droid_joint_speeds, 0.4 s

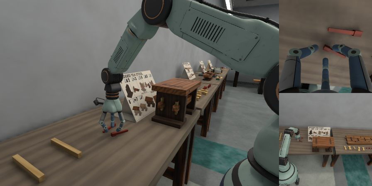R joints 12 49 82 2 42 96, 556 -122 45, 0 0 -100, -33 -95 0, 44, tips 0 -31 147, 26 15 146, -25 15 147. Torso joints 286. Base. Camera 90 404 399, 51 -83 -25, -85 -53 4

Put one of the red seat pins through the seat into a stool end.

[-0.01, 0.13, -0.04, 0.00, -0.09, 0.00, 0.69, 0.000, 0.000, 0.000, 0.000, 0.000, 0.000, 0.000, 0.000, 0.000, 0.000, 0.000, 0.000, 0.000]
